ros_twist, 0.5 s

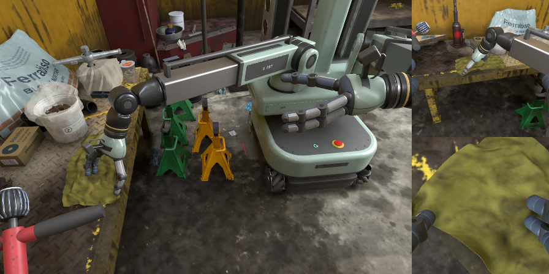R 460 -828 467, 35 -40 -85, -65 -76 9, 94, tips 0 -56 145, 12 55 147, -12 55 147. L 541 -370 759, -27 -95 -18, -96 28 0, 126, tips 0 75 145, 12 -74 147, -12 -74 147. Camera 916 -546 1024, -73 3 -68, 8 100 -4

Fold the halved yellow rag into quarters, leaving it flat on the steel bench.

right_twist: {linear: {x: 0.004, y: 0.002, z: -0.002}, angular: {x: 0.00, y: 0.00, z: 0.00}}
right_gripper: {position: 0.109}
right_thumb: {thumb_x: 0.000, thumb_y: -0.023, thumb_z: 0.000}
right_index: {index_x: 0.000, index_y: 0.019, index_z: 0.001}
right_middle: {middle_x: 0.000, middle_y: 0.021, middle_z: 0.000}
left_twist: {linear: {x: 0.000, y: 0.000, z: 0.000}, angular: {x: 0.00, y: 0.00, z: 0.00}}
left_gripper: {position: 0.126}
left_thumb: {thumb_x: 0.000, thumb_y: 0.000, thumb_z: 0.000}
left_index: {index_x: 0.000, index_y: 0.000, index_z: 0.000}
left_middle: {middle_x: 0.000, middle_y: 0.000, middle_z: 0.000}
